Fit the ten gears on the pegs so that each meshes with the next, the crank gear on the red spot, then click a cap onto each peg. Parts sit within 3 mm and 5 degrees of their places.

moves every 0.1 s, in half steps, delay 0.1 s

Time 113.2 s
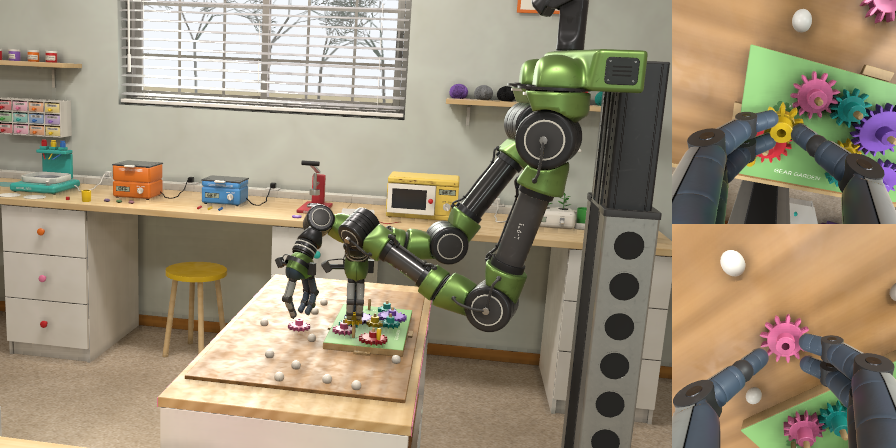C511 R483652726500600500559499581028t500477646i512522646m488522647e579607746 L517643701500600500501500600012t500515645i512486647m488486646e590619650

R502502500 L504504500500496500500
R502506500498500502500 L504508500500492500500
R502512500 L504514500
R502518500 L504520500
R502520500 L502526500
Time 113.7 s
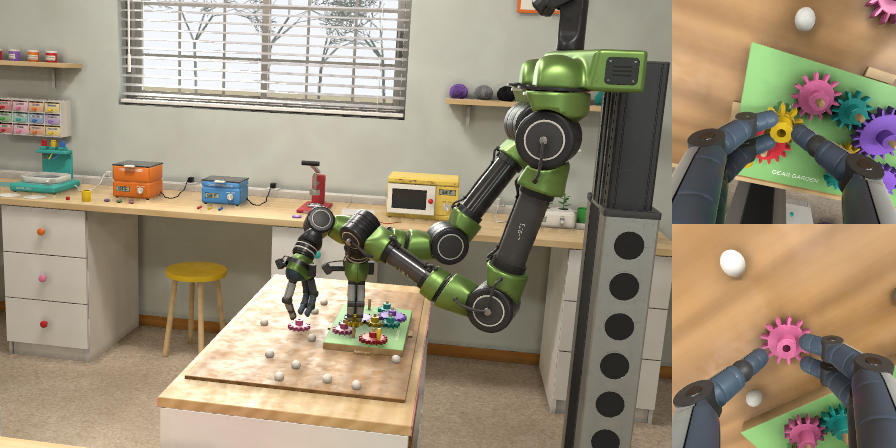C511 R483653726500600500559500581028t500477646i512522646m488522647e579607746 L518645701500600500498500600012t500515645i512486647m488486646e591620649

R502520500 L502532500
R502516500 L502534500
R502512500 L502534500
L502528500
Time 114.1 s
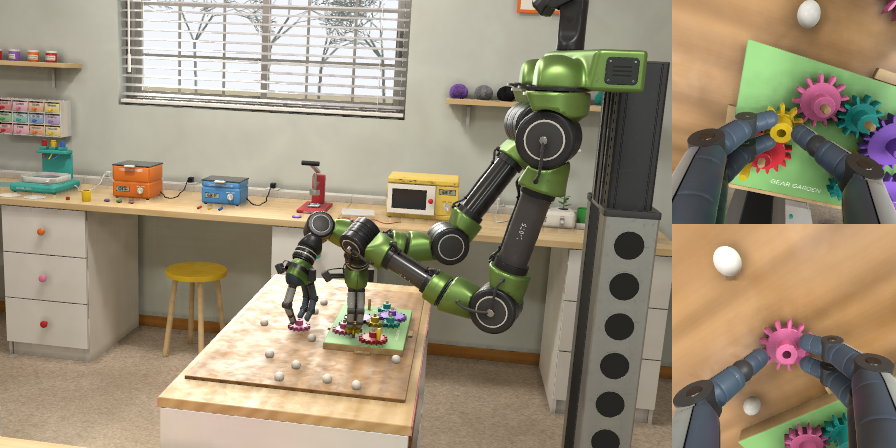C511 R483656726500600500559501581028t500477646i512522646m488522647e579608746 L518650701500600500498500600012t500515645i512486647m488486646e593620649

L502520500
L502512500
hold
hold
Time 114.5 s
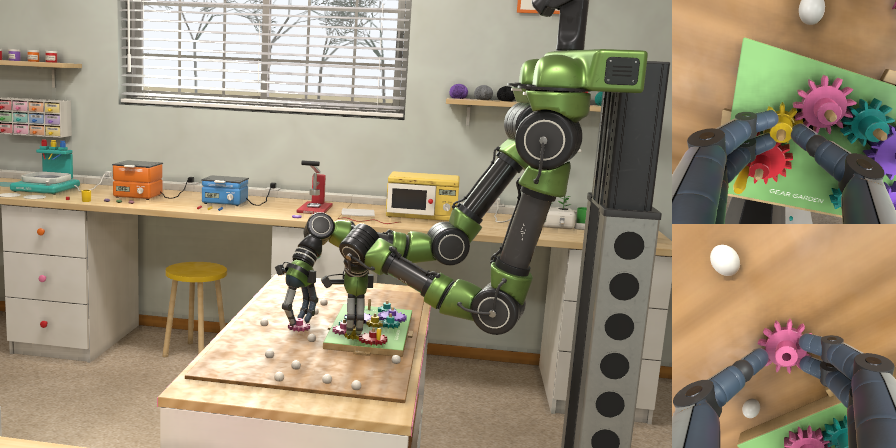C511 R483657726500600500559501581028t500477646i512522646m488522647e579608746 L518653701500600500498500600012t500515645i512486647m488486646e594620648

hold
Rt500505500i500496500m500495500 Lt500497499i500503499m500503499
R500500500 L502498500t500499500i500501500m500501500
Rt500505500i500496500m500495500 Lt500502500i500498500m500498500
Rt500505500i500496500m500495500 Lt500503500i500497500m500497500
R502500500t500505500i500496500m500495500 L502492500t500504500i500496500m500496500
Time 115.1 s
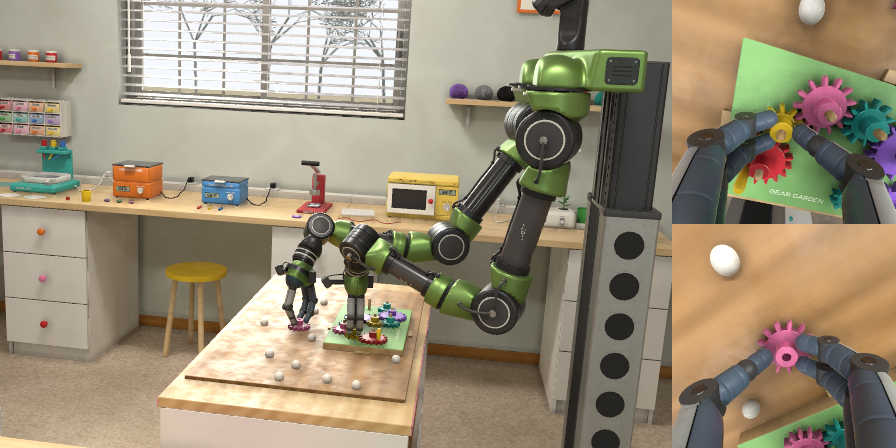C511 R483657726500600500559501581019t500482646i512518646m488517647e579608746 L518653701500600500498500600014t500516645i512485647m488485647e594620648

R504498500t500505500i500496500m500495500 L500482498t500505500i500493500m500494500
R512492505502502500500t500500499i500496501m500500499 L497466492500498500500t500505500
R523486512t500499499i500496500m500500499 L488456481500494500500i500497500
R544474528500504500500t500505498i500499499m500495498 L475450462500490500500
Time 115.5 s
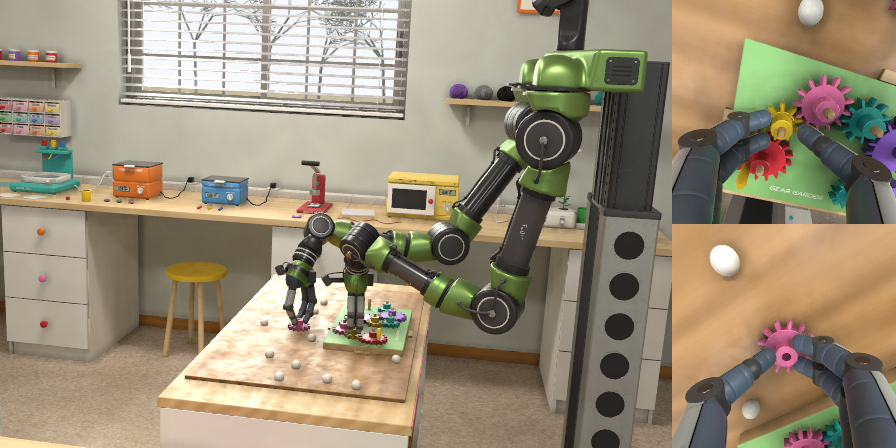C511 R483657726500600500559500581014t500484646i512515647m488515647e580608746 L518651701500600500498500600025t500521645i512479647m488479646e593620648

R567462542500506500500t500509497i500498498m500493498 L461452442500484500500
R589450558500508500500t500508498i500499499m500495499 L447460421500478500500
R606444568500510500500i500497499m500495499 L436472406498474500500
R616446574500512500500i500496498m500493498 L429484397498472500500
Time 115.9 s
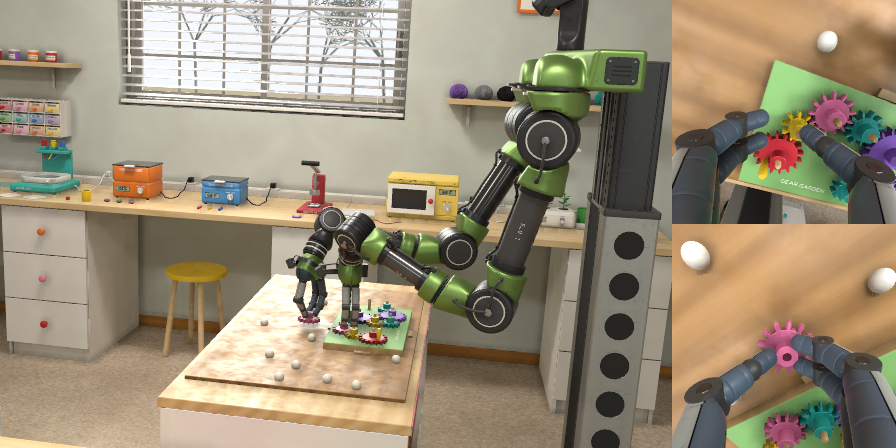C511 R491652731499600500561500579012t500486645i512515646m488515647e587612748 L512644694500600501491500600028t500523645i512478647m488478647e590619648

R620454577500514498500t500506498i500495498 L425492393498470500500
R622466577500516498500 L423496391500470502500
R622476577500516498500 L425498389500472502500
R614486572500516498500 L425502389500472502500
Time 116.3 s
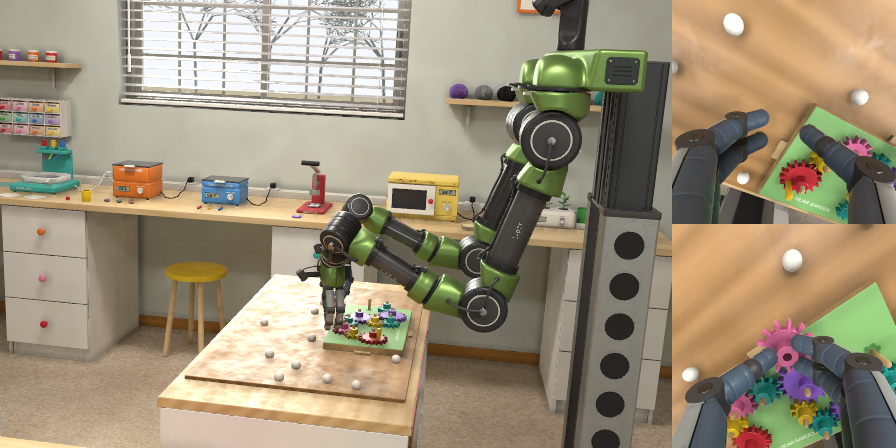C511 R508645742499600500566501575012t500486645i512515646m488515647e602618751 L501642678501600500476500597028t500523645i512478647m488478647e584618645

R603492565500516498500 L425510389498474502500
R584496554500514498500 L423522391498474500500
R565498540502510498500 L425532391498476500500
R544500528502508498500 L429540399500478500500
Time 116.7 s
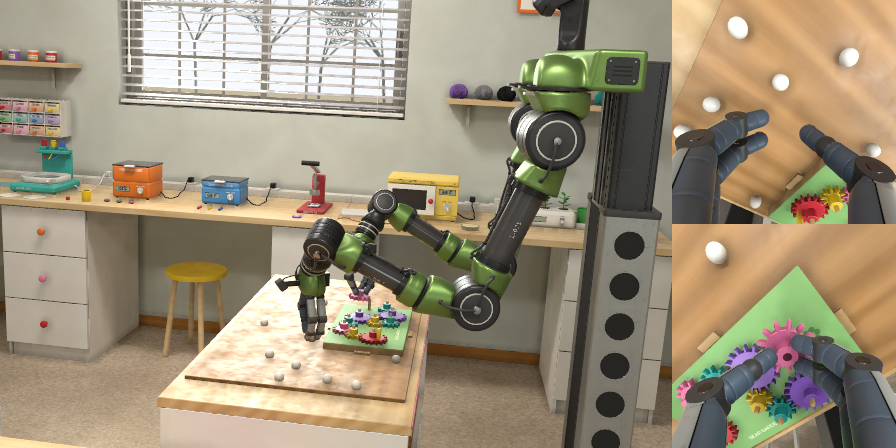C511 R524643753499600499572501569012t500486645i512515646m488515647e616621752 L489643661500600500462500593028t500523645i512478647m488478647e577616642

R527500516t500504499i500497499m500494498 L438544408500482502500
L450542425500486502500
L463534443498490502500
L477524462498492502500
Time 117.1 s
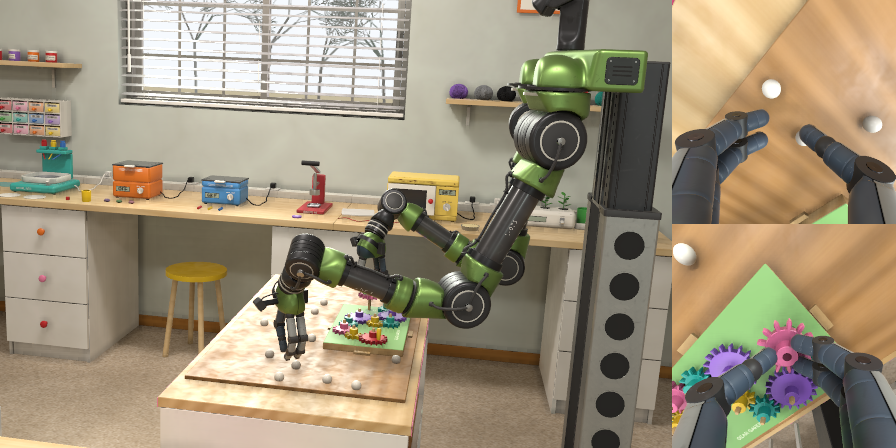C511 R529643756500600500574500567012t500485646i512515646m488515647e620622751 L479650647501600501453500588028t500523645i512478647m488478647e571613637

L486514477
hold
hold
hold
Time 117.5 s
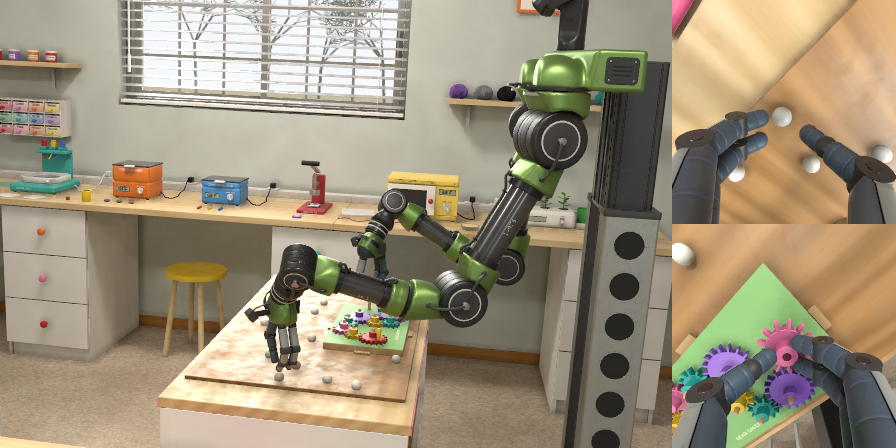C511 R530643756500600500574500567012t500485646i512515646m488515647e620622751 L476653642500600500450500587028t500523645i512478647m488478647e569613636

hold
R504504500 L502504500
R504510500500502500500 L502508502
R504516500 L502516502
R502520500 L502522502
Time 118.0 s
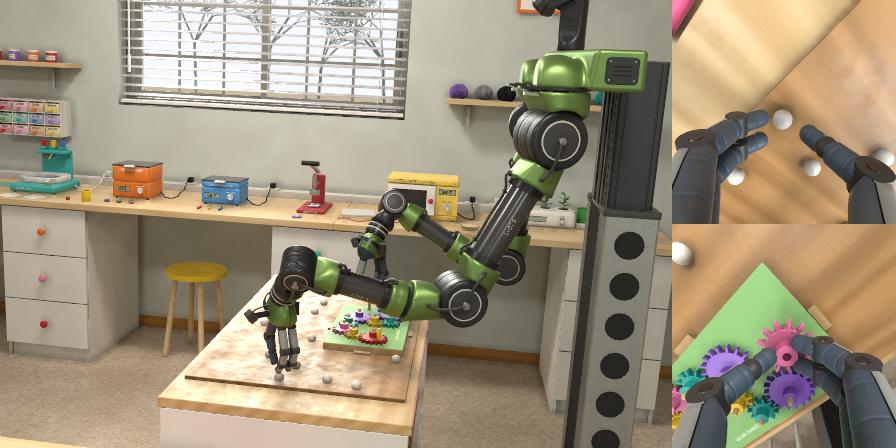C511 R530644756500600500575500567012t500485646i512515646m488515647e621622751 L476654642500600500450500586028t500523645i512478647m488478647e569613636

R502524500 L502526500
R502530500 L502526500
R502532500 L502520500
R502532500 L502514500
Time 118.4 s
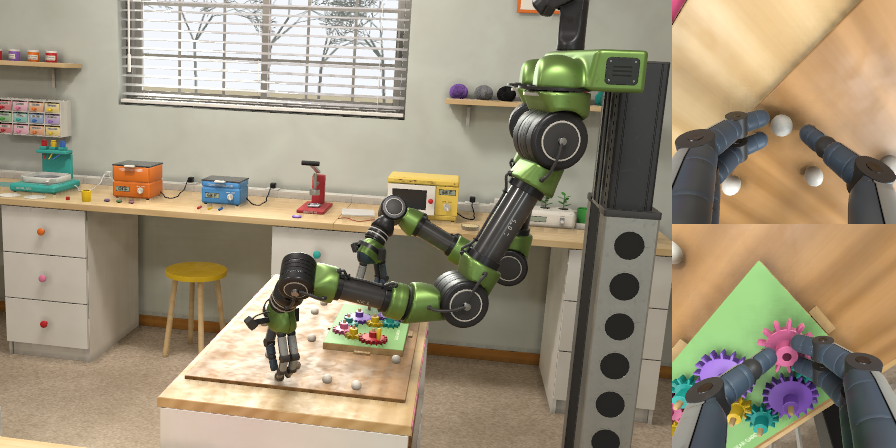C511 R530647756500600500575500566012t500485646i512515646m488515647e622622751 L476658642500600500450500586028t500523645i512478647m488478647e570613636

R502528500 L502508500
R502520500
R502512500
hold
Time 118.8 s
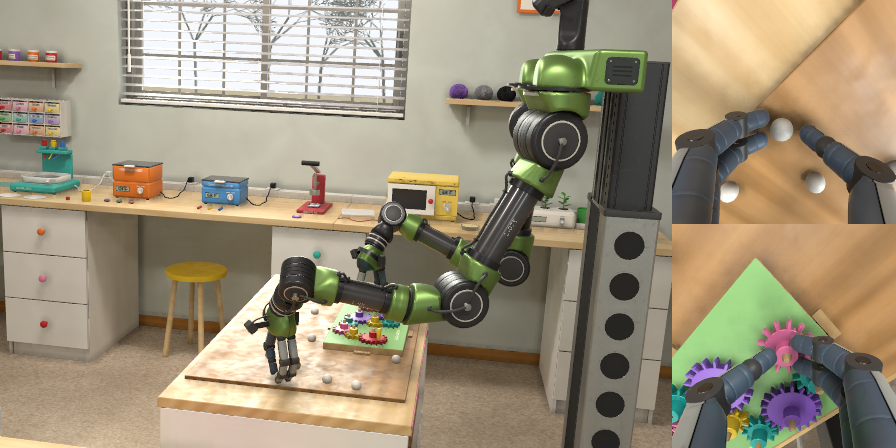C511 R530652756500600500575500566012t500485646i512515646m488515647e624622750 L476660642500600500450500586028t500523645i512478647m488478647e570613636

hold
hold
Rt500503499i500498499m500498499 L502500500t500496500i500505500m500505500
R502498500t500501500i500500501m500500501
Rt500498500i500502500m500502500 Lt500496500i500505500m500505500
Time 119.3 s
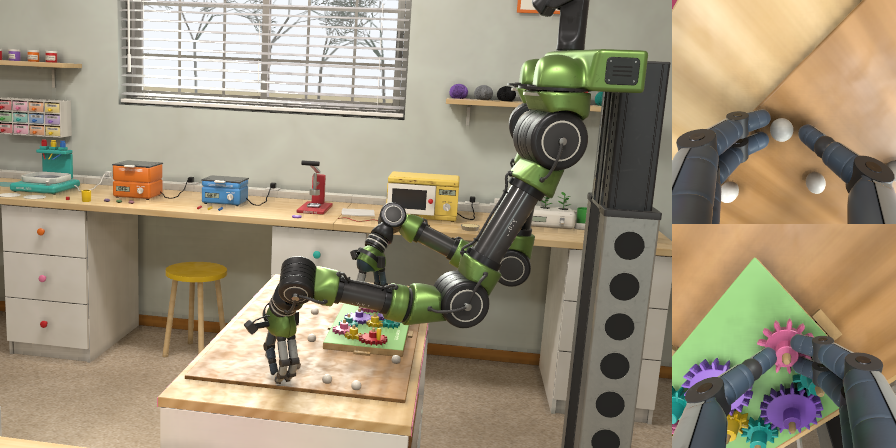C511 R530653756500600500575500566012t500485646i512515646m488515647e624622750 L476660642500600500450500586024t500521645i512480647m488480647e570613636

Rt500497500i500503500m500503500 L502500500t500496500i500506500m500505500
R502492500t500496500i500504500m500504500 Lt500496500i500505500m500505500
R500482498t500493500i500507500m500506500 L502498502t500496500i500506500m500505500
R492466495i500504500 L505492510t500499500i500501500m500501500
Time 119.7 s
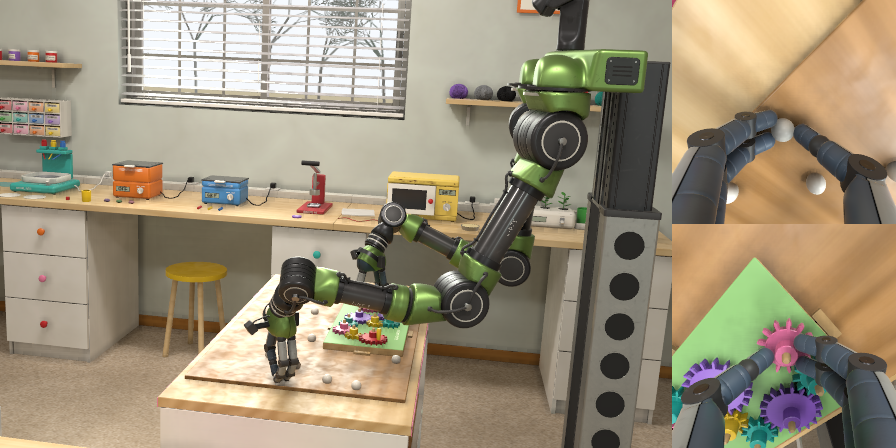C511 R530653756500600500575500566018t500482646i512517646m488518647e624622750 L476660642500600500450500586015t500517645i512485647m488485647e570613636

R479456490500498500500 L512486523500498500500t500494498i500506498m500505498
R455450482500496500500i500501500 L524474544t500487494i500510495m500509496
R434452474500492500500 L538462568t500483492i500513494m500513495
R409462466498490500500 L550450591i500513494
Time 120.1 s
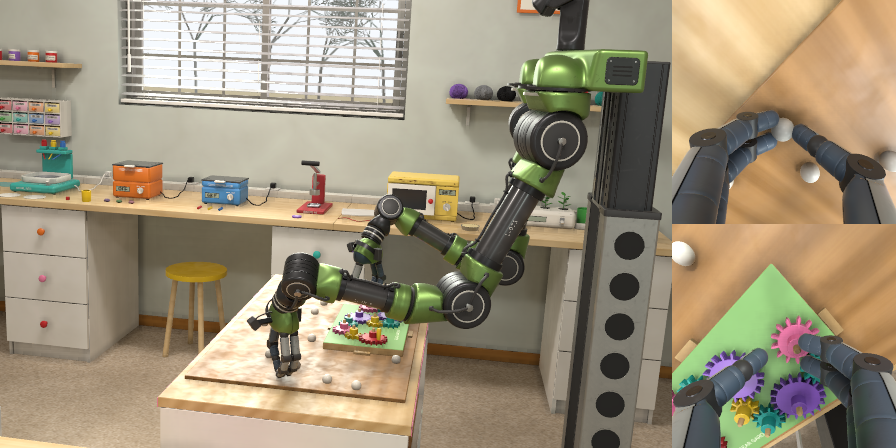C511 R526646755500600501574500567028t500476646i512522646m488522647e620621751 L477658645500600500449500586011t500515645i512487647m488487646e571614637

R391472458498490500500t500501499 L561444610i500514494m500512495
R380482453498490502500 L564446620t500486494
R376490451500490502500 L567454624
R374494449500492502500 L569466625502502500500
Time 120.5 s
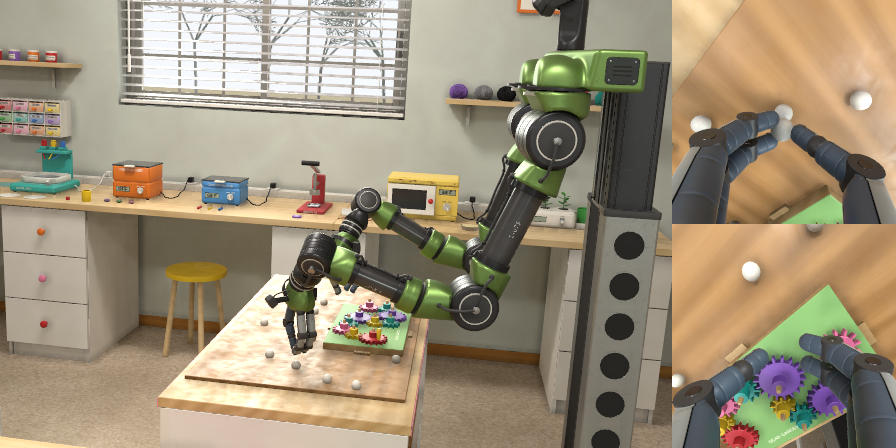C511 R510642749500600500571500571028t500477645i512522646m488522647e604618752 L486650662500600499449500586010t500514644i512487647m488488646e578616642

R374496449500492502500 L569476625
R374502449500492502500 L569486627502504498500
R374508451 L569492627
R374520451500494502500 L569496627500504498500
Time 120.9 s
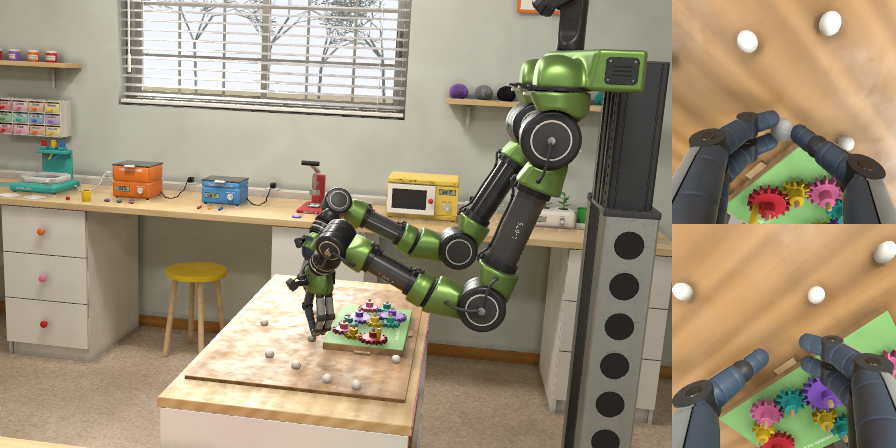C511 R490642741501600500567500574027t500477645i512522646m488522647e587612751 L496647681500600500450500587010t500514644i512487646m488488646e584618646

R376532451500494502500 L567496624500504500500
R384540454 L564498616
R395544459500496502500 L559498606
R417540467 L549498585
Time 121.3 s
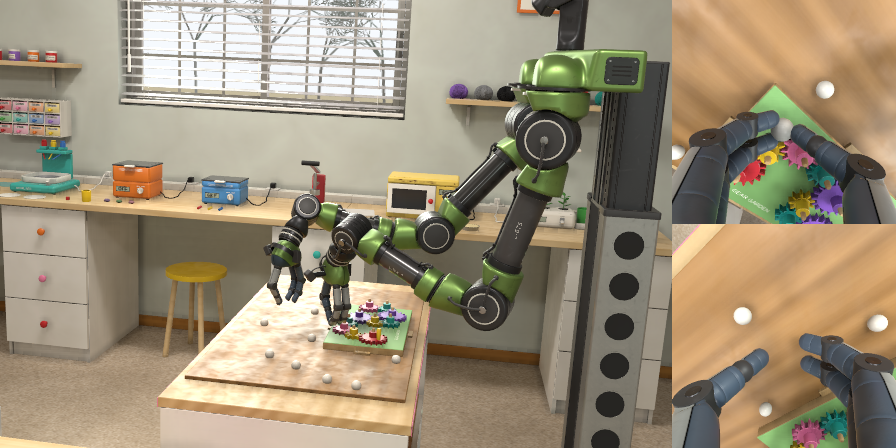C511 R471647734501600500565499576028t500477645i512522646m488522647e570601749 L506646699500600499452501587010t500514644i512487646m488488646e588619650

R438534474 L536498565502500500500
R459524484 L524498542502498500500
R475516490 L516500527502496500500
hold
